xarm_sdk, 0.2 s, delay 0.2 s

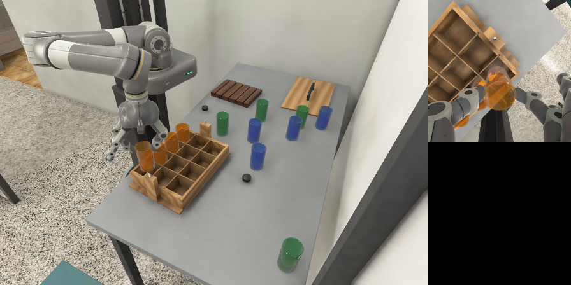R 379 -332 159, -4 -6 -100, -60 -80 7, 42, tips 0 -34 175, 30 99 175, 0 31 177, -30 96 176. Base. Camera 967 -676 741, -49 57 -66, 76 65 0
arm.set_servo_cartesian([379.0, -331.9, 158.8, 176.1, -0.1, -37.0])
arm.set_gripper_position(232)
arm.move_thumb(0.0, -33.8, 175.3)
arm.move_index(30.3, 99.2, 174.8)
arm.move_middle(0.0, 31.2, 177.5)
arm.move_ring(-30.3, 96.0, 175.7)
base.move(0.0, 0.0, 0.0)

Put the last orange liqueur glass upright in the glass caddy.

arm.set_servo_cartesian([379.8, -332.5, 151.9, 176.0, -0.1, -37.1])
arm.set_gripper_position(149)
arm.move_thumb(0.0, -16.3, 170.3)
arm.move_index(30.3, 98.8, 175.0)
arm.move_middle(0.0, 6.1, 169.4)
arm.move_ring(-30.3, 95.6, 175.8)
base.move(-0.1, 0.0, 0.0)
